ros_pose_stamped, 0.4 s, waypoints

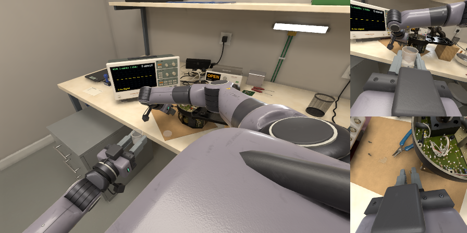R 495 -586 35, -6 -68 -73, -100 10 -1, 17. L 416 -296 126, 15 -99 0, -99 -15 -2, 35. Camera 108 -71 493, 46 -65 -61, -82 -58 0
right_pose: {position: {x: 0.4946, y: -0.5855, z: 0.0349}, orientation: {x: 0.623, y: -0.690, z: 0.249, w: 0.271}}
right_gripper: {position: 0.0169}
left_pose: {position: {x: 0.4161, y: -0.2959, z: 0.1261}, orientation: {x: 0.532, y: -0.465, z: 0.541, w: 0.456}}
left_gripper: {position: 0.0347}

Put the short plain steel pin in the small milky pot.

right_pose: {position: {x: 0.4931, y: -0.5931, z: 0.0246}, orientation: {x: 0.618, y: -0.694, z: 0.247, w: 0.273}}
left_pose: {position: {x: 0.4161, y: -0.2959, z: 0.1261}, orientation: {x: 0.531, y: -0.465, z: 0.541, w: 0.457}}
left_gripper: {position: 0.0244}
